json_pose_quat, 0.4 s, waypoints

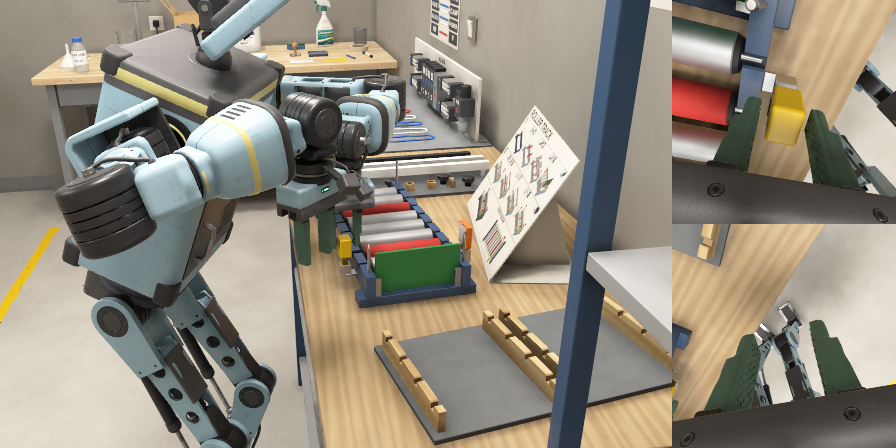R 368 -330 221, 0 0 -100, -42 -91 0, 41. L 354 -58 111, 0 0 -100, -91 -42 0, 36. Base. Camera 616 -1236 682, -21 89 -41, 98 22 -2
{"right": {"position": [0.368, -0.330, 0.221], "rotation": [0.001, 0.977, -0.214, 0.000], "gripper": 0.041}, "left": {"position": [0.354, -0.058, 0.111], "rotation": [0.001, -0.843, 0.538, 0.002], "gripper": 0.036}, "base": [0.000, 0.000, 0.000]}

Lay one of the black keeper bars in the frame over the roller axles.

{"right": {"position": [0.367, -0.331, 0.221]}, "left": {"position": [0.353, -0.012, 0.157], "rotation": [0.001, -0.887, 0.462, 0.002], "gripper": 0.029}}
